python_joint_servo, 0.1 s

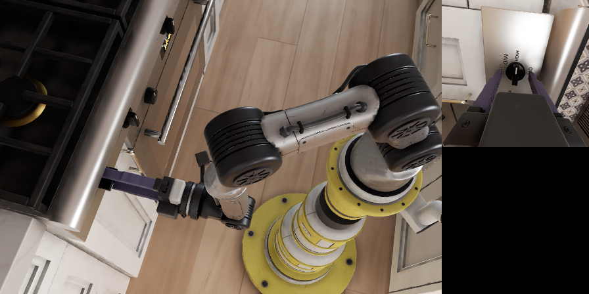R joints 13 29 58 100 32 -96 -87, 433 -229 872, 71 -70 0, 0 0 100, 56. Camera 388 94 1614, -20 -35 -92, -86 50 0
arm.servo_j([0.227, 0.508, 1.008, 1.744, 0.557, -1.673, -1.513])
arm.gripper.move(0.056)

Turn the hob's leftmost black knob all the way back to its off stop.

arm.servo_j([0.221, 0.510, 1.004, 1.740, 0.571, -1.667, -1.515])
arm.gripper.move(0.019)
